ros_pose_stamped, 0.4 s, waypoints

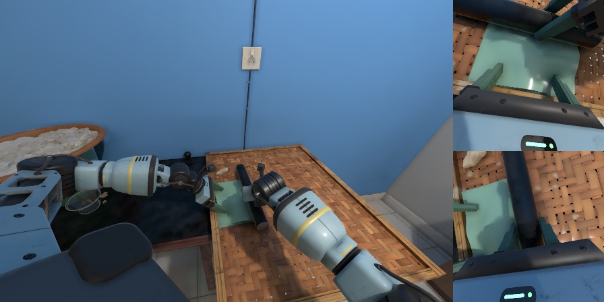R 597 212 41, 38 39 -84, 71 -71 -1, 44. L 521 304 35, 49 -49 -72, -70 -71 0, 100. Camera 201 51 539, 68 49 -55, 59 -81 0
right_pose: {position: {x: 0.5967, y: 0.2119, z: 0.0407}, orientation: {x: -0.886, y: -0.366, z: -0.261, w: 0.111}}
right_gripper: {position: 0.0441}
left_pose: {position: {x: 0.5205, y: 0.3042, z: 0.0349}, orientation: {x: 0.858, y: -0.353, z: 0.345, w: 0.142}}
left_gripper: {position: 0.0996}

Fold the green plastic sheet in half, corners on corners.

right_pose: {position: {x: 0.5991, y: 0.2103, z: 0.0368}, orientation: {x: -0.888, y: -0.366, z: -0.257, w: 0.108}}
right_gripper: {position: 0.0343}
left_pose: {position: {x: 0.5200, y: 0.3049, z: 0.0240}, orientation: {x: 0.861, y: -0.355, z: 0.337, w: 0.137}}
